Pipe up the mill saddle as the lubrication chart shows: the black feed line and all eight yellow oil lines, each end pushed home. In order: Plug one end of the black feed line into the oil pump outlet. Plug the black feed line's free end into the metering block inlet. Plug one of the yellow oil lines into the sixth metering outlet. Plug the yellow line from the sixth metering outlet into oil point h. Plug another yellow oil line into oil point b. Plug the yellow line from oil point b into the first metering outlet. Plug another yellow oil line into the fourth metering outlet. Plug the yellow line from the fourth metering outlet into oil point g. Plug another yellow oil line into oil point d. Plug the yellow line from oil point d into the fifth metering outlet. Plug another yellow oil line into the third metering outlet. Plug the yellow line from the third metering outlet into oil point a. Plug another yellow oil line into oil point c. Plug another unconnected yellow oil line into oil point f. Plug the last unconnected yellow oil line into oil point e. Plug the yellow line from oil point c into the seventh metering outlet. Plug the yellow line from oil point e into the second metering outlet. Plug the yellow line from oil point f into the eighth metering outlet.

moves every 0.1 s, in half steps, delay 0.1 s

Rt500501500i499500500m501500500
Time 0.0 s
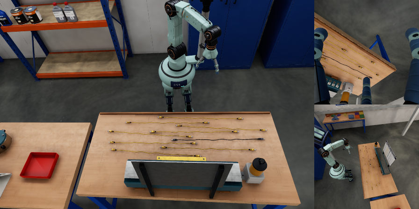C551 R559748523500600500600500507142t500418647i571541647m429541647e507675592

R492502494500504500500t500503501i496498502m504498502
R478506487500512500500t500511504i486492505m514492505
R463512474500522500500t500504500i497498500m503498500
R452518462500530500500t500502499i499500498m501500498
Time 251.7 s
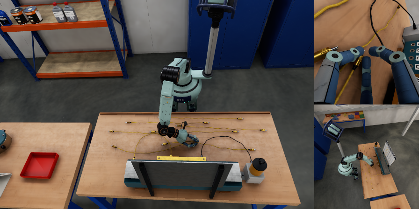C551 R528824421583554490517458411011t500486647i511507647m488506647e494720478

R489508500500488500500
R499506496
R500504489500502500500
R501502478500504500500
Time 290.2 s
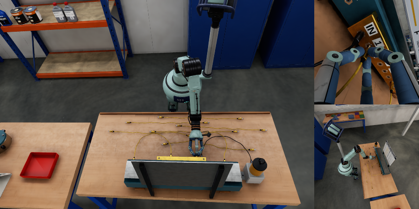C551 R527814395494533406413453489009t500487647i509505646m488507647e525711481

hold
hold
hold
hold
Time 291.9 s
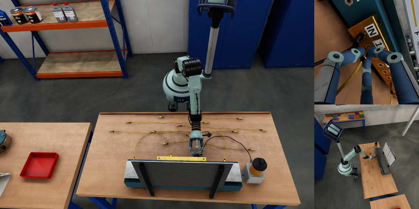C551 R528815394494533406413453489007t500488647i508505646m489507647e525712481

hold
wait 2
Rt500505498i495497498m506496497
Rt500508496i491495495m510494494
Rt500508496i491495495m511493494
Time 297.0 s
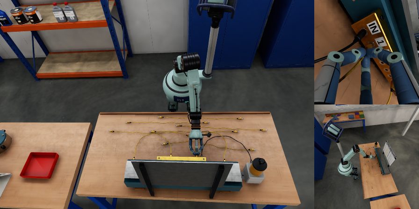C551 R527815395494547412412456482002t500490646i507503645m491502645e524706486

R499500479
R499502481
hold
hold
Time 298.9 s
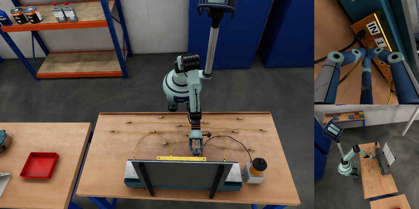C551 R527815395494547412412456482005t500488646i508505645m491505646e524706486

Rt500495501
Rt500499500i502501500
Rm499500500
R500498500
R500490506
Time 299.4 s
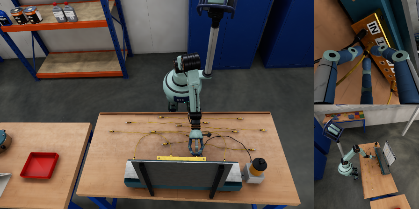C551 R527815395494547412412456482019t500483647i515509646m485509647e524706486

R502480510
R504470516
R503468520500498500500
R499476520500492500500
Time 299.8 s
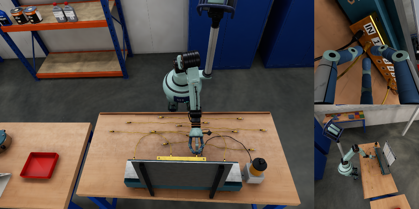C551 R527810397494547412412456482018t500483647i515508646m485509647e524702489

R494488519502484499500t500499500
R493488526503474501500i501501500
R489484534503468501500m499501500
R488484538502466499500
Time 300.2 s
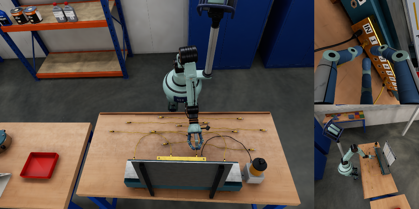C551 R527806402505548412415455471019t500482647i515508646m485509647e520697494

R487486539504464499500
R488492536504462501500
R485498535503462501500
R483506534502462499500
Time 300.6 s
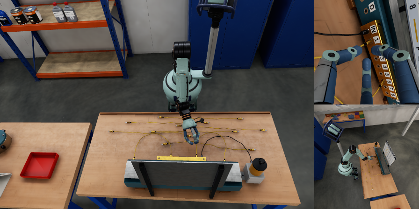C551 R525803411527549417426456449021t500482647i516509646m484509647e512693499

R483512534502462499500
R483516534500462500500
R485518533500462500500
R485516533500464500500
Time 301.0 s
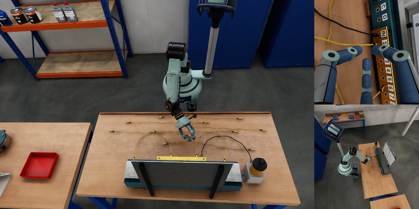C551 R522805419548550428443456431021t500482647i516509646m484509647e503695498

R482514532500464500500
R483518534502464499500
R487524535503464501500
R492530535504464505500
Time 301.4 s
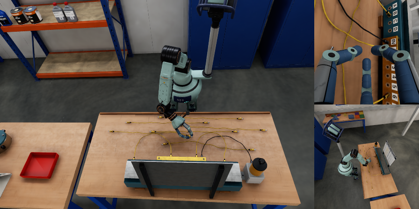C551 R519809427566550444464456418021t500482647i516509646m484509647e495699496

R495534532504466505500
R498538524504474505500
R503542514503484503500
R507538506
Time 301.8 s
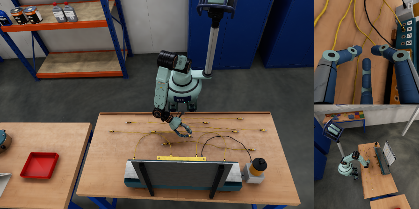C551 R518816434575554462486458411021t500482647i516509646m484509647e490705491

R504530501
R502518499
hold
hold
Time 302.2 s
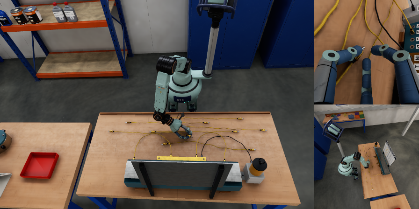C551 R519823435576554465489458410021t500482647i516509646m484509647e489709487

hold
R503506501500498500500
R503512501500496500500
R498510494
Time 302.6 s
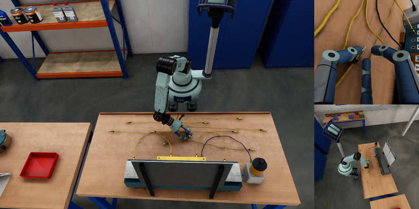C551 R519824435577554466490458410021t500482647i516509646m484509647e489710487

R495504485
R491502482
R490502484
R492500495
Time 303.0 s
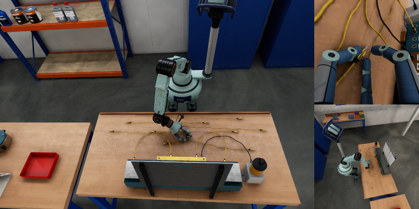C551 R518825432577555467490458410021t500482647i516509646m484509647e488712486

R496500506
R499500509
hold
hold
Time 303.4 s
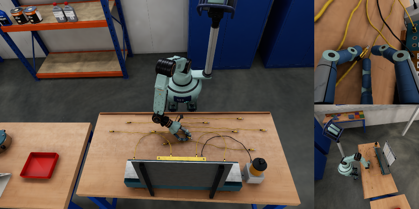C551 R517825433577555466490458410021t500482647i516509646m484509647e488712486

hold
R504502499500508500500
R506506500500516500500
R505508502
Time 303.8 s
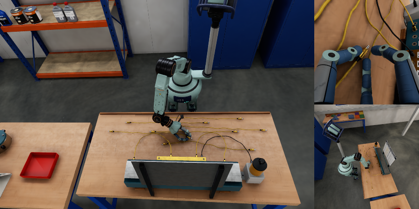C551 R517825433575555463487458410021t500482647i516509646m484509647e488712486

R503508501498504501500
Rm500499500
hold
Rt500502501i496498500m503496500
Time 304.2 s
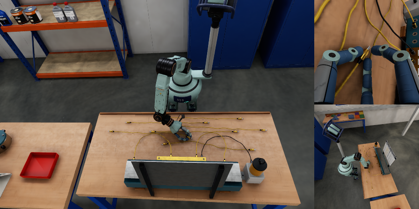C551 R518826433574554460484457411019t500484645i516509646m485510646e488711486

hold
Rt500502501i496498500
Rt500500499i497498498m503497498
Rt500501499i497498498m504496497
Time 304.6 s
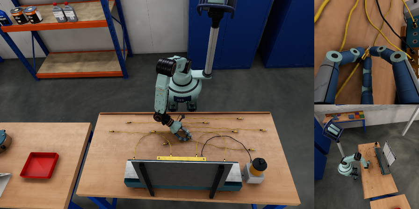C551 R518826433574554460484458411012t500487646i512507646m488509647e488712486

Rt500503499i496497498m506495497
Rm505495498
hold
hold
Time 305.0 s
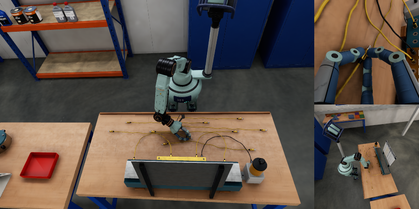C551 R518826433574554460484458411008t500487646i508505644m489509646e488712486

hold
R499504498
hold
R499496498
R499490498
R497484503t500502499i501501500m502495498
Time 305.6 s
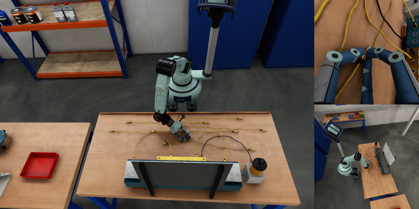C551 R518826433574554460484458411008t500487646i508504644m489509647e488711486

R490482514500498500500
R478484538500496500500i501501501
R465488562500494500500
R454494577502492499500
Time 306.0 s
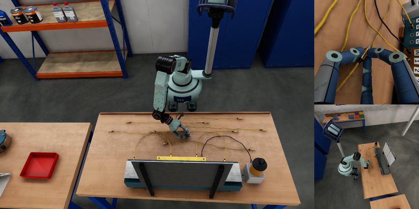C551 R515823437574555461485457411009t500486646i508505644m489508646e487708489

R448500585502490499500
R458500573500490500500
R469500554
R484504531502496499500t500504498i499499499
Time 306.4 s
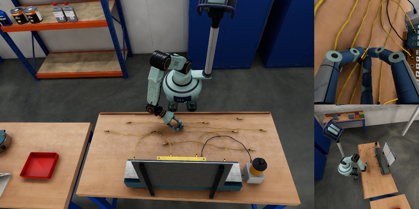C551 R506822454577554466490457410009t500486646i509505645m489508646e479706496

R493510511
R498512501
R499510498t500503499
R499510498
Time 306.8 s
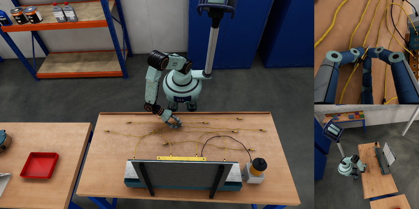C551 R503823458577554467491458410008t500487646i508505644m489508646e477707496

R500510500
R500508500m500493499
hold
hold
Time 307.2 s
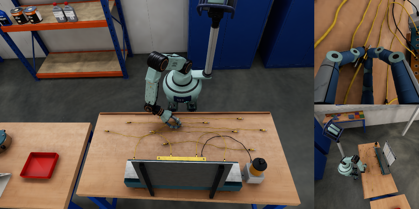C551 R503825458577554467491458410008t500487646i508505644m490510646e476708496

Rt500504498m501493498
Ri498499499m504494497
Rt500505498i497498499m505494497
hold
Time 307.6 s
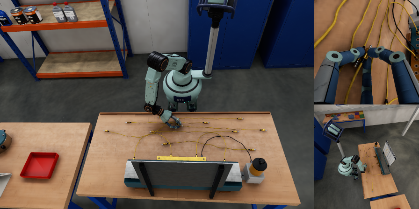C551 R503825458577554467491458410009t500487646i509505645m488508647e476708496

Ri496497498
R500486500m505494497
R500468500
R498446501497502497500i498498499m505496497
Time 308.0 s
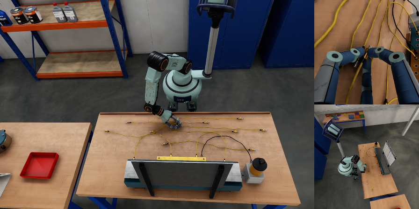C551 R503824458577554467491458410009t500487646i509505644m488507647e477707496

R496432501495504493500t500504498i499499500m504497498
R492426501497504491500
R491424499496506489500i498499499m505496497
R492426501493506488500t500505498i497498498
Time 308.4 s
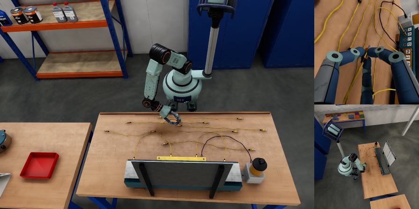C551 R502810458578551464487457411009t500487646i509505645m488508647e481699504

R494426502493506488500m506495497
R498432494496510489500
R501438485497516491500
R508446476495522493500t500504498i498498499m505496497
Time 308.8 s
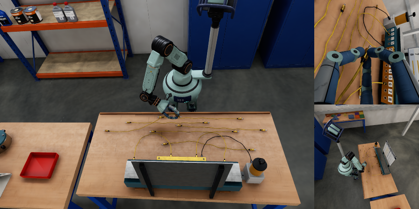C551 R501794457580543458478455414008t500487646i509505645m488508647e485692511

R514454467496528495500t500503498i499499499m503497498
R517456464497530497500
R512460464497530499500t500504498m504497498
R512470462499530498500t500505498i497498499m506496497
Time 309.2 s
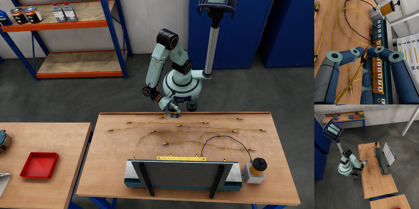C551 R503783450571539442461454421009t500487646i509505644m488508647e494685519

R511482460499530498500m507496497
R508502459500532500500
R508520457503532501500i496498498
R506530453505532502500
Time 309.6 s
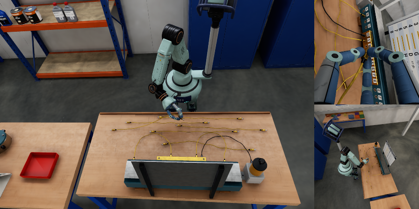C551 R505779441557538427443454432008t500487646i509504645m489508647e501682523

R505534449505530502500
R502534448505530502500
R502534448503530503500
R505536449503530503500
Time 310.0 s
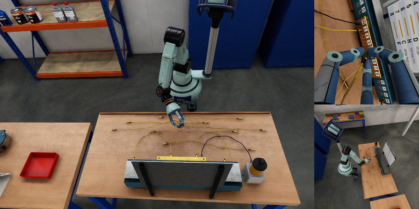C551 R506786430538542418430455445008t500487646i509504645m489508647e503684518

R507540450505532502500m505495497
R504548454503532503500
R499554458499530503500
R498562458496530501500
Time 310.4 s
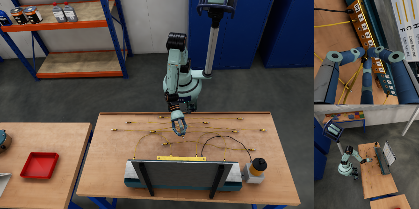C551 R506794419518545412419456461008t500487646i509504645m489508647e506688509

R496564461496528501500
R498562458496528501500
R498554454496526501500
R497540452496516501500
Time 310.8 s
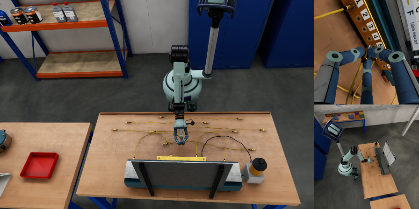C551 R505808410499542409413455480008t500487646i509504645m489508647e510698493

R496526455498506501500
R496514465
R497508475t501503499i497500499m504496498
R500504487i498500499m503497498
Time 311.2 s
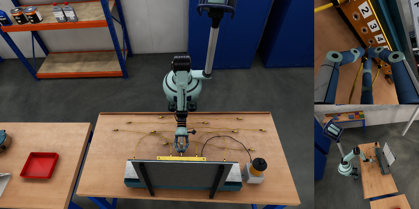C551 R504814400492541409412454487008t500487646i509504645m489508647e511706486

hold
Ri499500499
Rt500502499
hold
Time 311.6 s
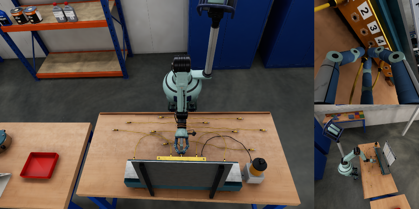C551 R504814399492541409412454487009t500487646i509505645m488508647e511707485

R499504496496502501500t500503499i498499499
R497506492494504500500m504497498
R497504491496504499500
R498500490
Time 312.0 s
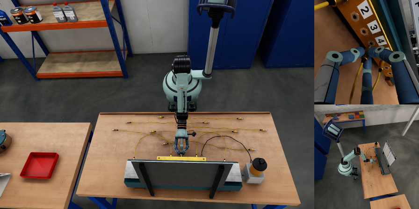C551 R503815398491539408412454489009t500487646i509505644m488508647e511708483

R498500490
R499500492
R501500496
Ri498500500m503497498
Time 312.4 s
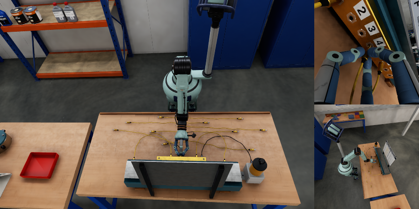C551 R503815396490538408412454490009t500487646i509505644m488508647e511709483

hold
hold
R499500496
R499500492
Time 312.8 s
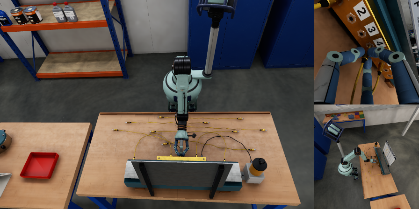C551 R503815396490538408412454490009t500487646i509505645m488509647e512709483

R498502490
R498502490
Rt500502499
hold
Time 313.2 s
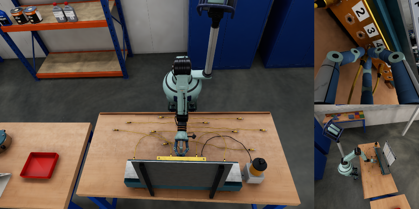C551 R503815394490538408412454490009t500487646i508505645m488509647e511710482

hold
Rt500505497i496498497m508495496
R499498498t500509495i492495495m512493493
R501498496t500507496i494496496m511494494
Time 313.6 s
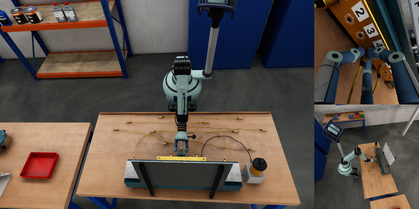C551 R503815394490538408412454490008t500488646i508505644m488508647e511710482

R501498496t500505498i496498498m509495496
R500500494t500506498i495498498m509494496
R499500492t500507497i494497497m510493495
R499500492t500508496i494496496m511492493
